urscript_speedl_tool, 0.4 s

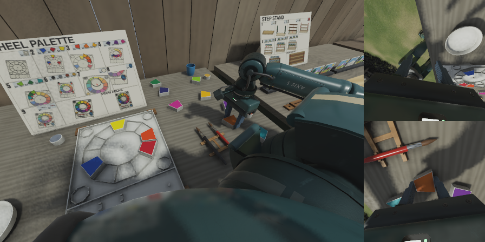R 193 367 361, 0 100 0, -45 0 89, 46. L -415 231 -86, 36 93 -12, 7 10 99, 58. Base. Head -39 46. Camera 387, 0 72 70, 100 0 0

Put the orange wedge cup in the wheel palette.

speedl(in_tool([0.011, 0.003, -0.077, 0.00, 0.00, 0.00]), a=5) # right
rq_move(155) # right
speedl(in_tool([0.000, 0.000, 0.000, 0.00, 0.00, 0.00]), a=5) # left
rq_move(120) # left
set_base([0.000, 0.000, 0.000])
set_head([0.00, 0.00])
